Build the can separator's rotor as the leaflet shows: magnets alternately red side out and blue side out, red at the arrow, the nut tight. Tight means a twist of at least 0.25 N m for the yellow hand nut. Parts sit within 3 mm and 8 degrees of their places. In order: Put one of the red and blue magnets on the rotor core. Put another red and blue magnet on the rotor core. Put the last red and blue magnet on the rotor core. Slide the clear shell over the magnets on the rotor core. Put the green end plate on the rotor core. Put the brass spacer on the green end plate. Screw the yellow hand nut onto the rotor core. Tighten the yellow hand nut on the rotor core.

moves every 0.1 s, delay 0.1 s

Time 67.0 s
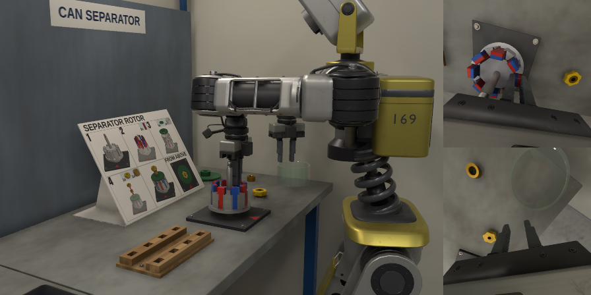C511 R553586620500600500597500524030e625524618 L509589559500600500548500588011e493521490

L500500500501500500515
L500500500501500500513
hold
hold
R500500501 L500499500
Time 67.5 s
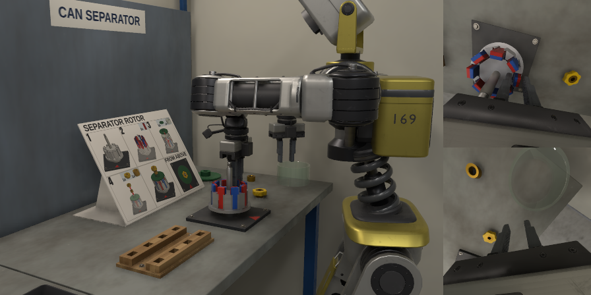C511 R553586620500600500597500524030e625524618 L509589560500600501548500588024e493521490

R499500508 L500492500
R497500517 L501483501
R494501527 L501469501e500480499
R493501534 L501458500
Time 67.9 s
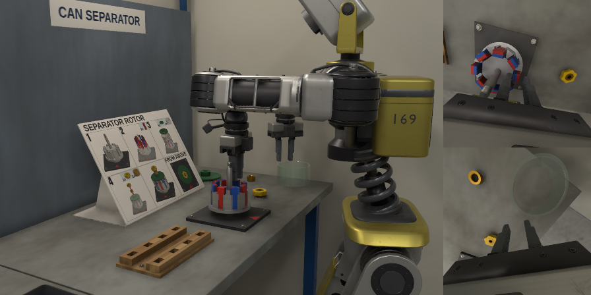C511 R552586625500600500597500525030e624524619 L509584560500600501548499588024e493519490

R494501531 L499451498
R495501522 L496452494
R497500511 L483461486
R499500503 L470473478
